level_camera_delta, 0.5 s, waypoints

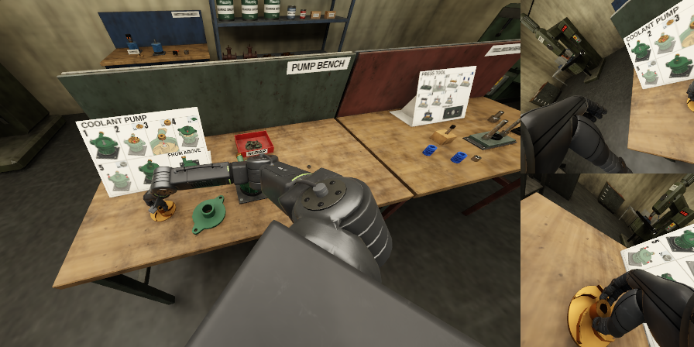R -376 573 348, 1 100 0, -96 1 30, 24, tips 12 19 105, 20 55 106, 5 55 105, -8 34 55, -18 33 50. L -475 293 121, 0 100 0, 83 0 -56, 81, tips 13 10 103, 18 -89 104, 3 -90 105, -11 -90 102, -24 -88 86. Base. Head -56 48. Camera 598, 0 74 67, 100 0 0

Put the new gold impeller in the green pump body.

R500487500500500500482t502525493i498488496m500490496r500500496l502500496 L500500500500500500500 B500500500 E501500
